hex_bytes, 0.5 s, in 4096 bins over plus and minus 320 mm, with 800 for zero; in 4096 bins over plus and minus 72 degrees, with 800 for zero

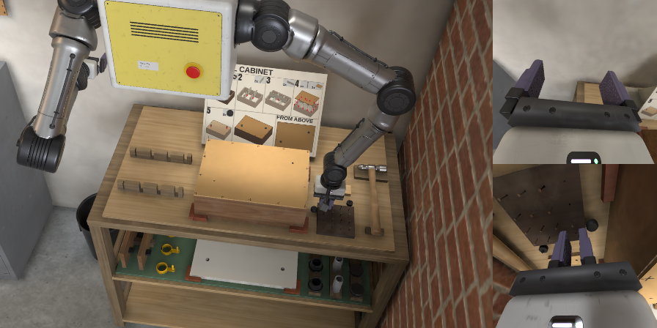R 334 1345 1110, 0 100 0, -99 0 11, 17. L -450 1025 1415, 7 22 97, 99 8 -9, 94. Base. Camera 1416, 4 73 69, 100 -5 0

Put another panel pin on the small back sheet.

800800800800800800D9B800800800800800800000800800800
